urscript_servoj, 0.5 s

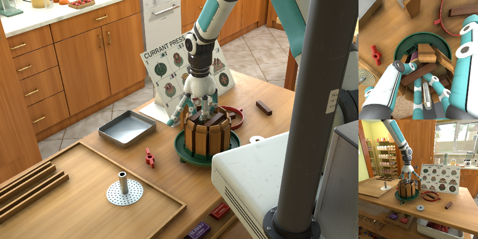R joints -4 39 106 0 36 155, 579 36 151, 0 0 -100, -88 -48 0, 22, tips 0 -19 147, 113 -36 129, 11 15 147, -12 15 148, -111 -36 131. Torso joints 830. Base. Camera -372 504 847, 77 -32 -56, -40 -92 -3
servoj([-0.0664, 0.6749, 1.8422, 0.0033, 0.6244, 2.7097])
rq_move(220)
set_thumb([0.000, -0.019, 0.147])
set_index([0.113, -0.036, 0.129])
set_middle([0.011, 0.015, 0.147])
set_ring([-0.012, 0.015, 0.148])
set_little([-0.111, -0.036, 0.131])
set_torso([0.830])
set_base([0.000, 0.000, 0.0000])

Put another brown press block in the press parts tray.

servoj([-0.0676, 0.6413, 1.8473, 0.0030, 0.6526, 2.7106])
rq_move(251)
set_thumb([0.000, -0.009, 0.142])
set_index([0.106, -0.034, 0.135])
set_middle([0.007, 0.009, 0.143])
set_ring([-0.006, 0.008, 0.143])
set_little([-0.103, -0.034, 0.137])
